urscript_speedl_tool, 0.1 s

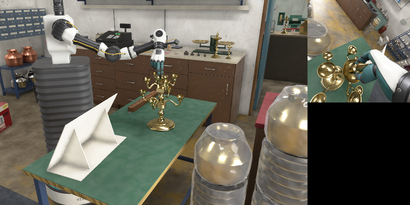R 36 402 1480, -1 100 0, -12 0 -99, 18, tips 9 30 123, 24 65 126, 6 62 124, -10 43 56, -22 42 51. Base. Camera 740, 0 37 93, 100 1 0

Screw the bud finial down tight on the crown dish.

speedl(in_tool([0.000, 0.000, 0.000, 0.00, 0.00, 0.00]), a=5)
rq_move(209)
set_thumb([-0.031, -0.030, 0.000])
set_index([0.000, 0.031, 0.000])
set_middle([0.002, 0.020, 0.002])
set_ring([0.000, 0.000, 0.000])
set_little([0.000, 0.000, 0.000])
set_base([0.000, 0.000, 0.00])
